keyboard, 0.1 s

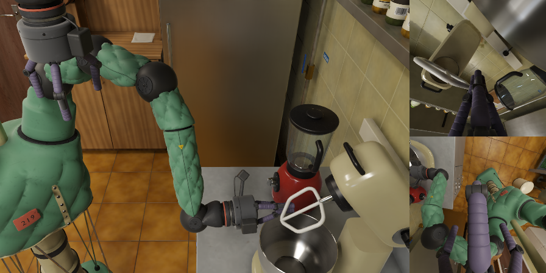R -241 320 507, 0 100 0, -70 0 -71, 102. L 217 673 562, 99 -5 9, 2 94 34, 2. Camera 949, 0 62 79, 100 0 0

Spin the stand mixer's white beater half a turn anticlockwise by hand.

L> a4 r8 s2 x2
